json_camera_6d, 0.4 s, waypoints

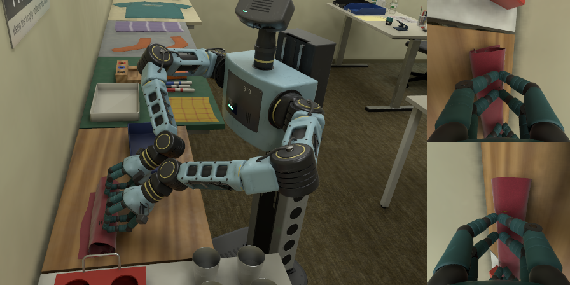R -297 133 1129, -79 57 21, 59 65 48, 0, tips 19 -8 131, 19 6 130, -19 8 131, -19 -8 131. L -271 207 1017, -79 57 20, -59 -65 -48, 0, tips 19 6 131, 19 -7 130, -19 -7 130, -19 7 131. Base. Camera 767, 6 -86 -50
{"right": {"position": [-0.297, 0.133, 1.129], "rotation": [-0.141, -0.503, 0.853, 0.592, 0.648, 0.479], "gripper": 0.000, "thumb": [0.019, -0.008, 0.131], "index": [0.019, 0.006, 0.130], "middle": [-0.019, 0.008, 0.131], "ring": [-0.019, -0.008, 0.131]}, "left": {"position": [-0.271, 0.207, 1.017], "rotation": [0.146, 0.505, -0.851, -0.590, -0.646, -0.484], "gripper": 0.000, "thumb": [0.019, 0.006, 0.131], "index": [0.019, -0.007, 0.130], "middle": [-0.019, -0.007, 0.130], "ring": [-0.019, 0.007, 0.131]}, "base": [0.000, 0.000, 0.000]}

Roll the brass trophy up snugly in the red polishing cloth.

{"right": {"position": [-0.345, 0.134, 1.122], "rotation": [-0.142, -0.501, 0.854, 0.593, 0.647, 0.479], "gripper": 0.000, "thumb": [0.019, -0.003, 0.131], "index": [0.019, 0.005, 0.131], "middle": [-0.019, 0.005, 0.131], "ring": [-0.019, -0.008, 0.130]}, "left": {"position": [-0.318, 0.207, 1.008], "rotation": [0.146, 0.504, -0.851, -0.589, -0.647, -0.484], "gripper": 0.001, "thumb": [0.019, 0.004, 0.130], "index": [0.019, -0.002, 0.128], "middle": [-0.019, -0.003, 0.129], "ring": [-0.019, 0.003, 0.129]}, "base": [0.000, 0.000, 0.000]}
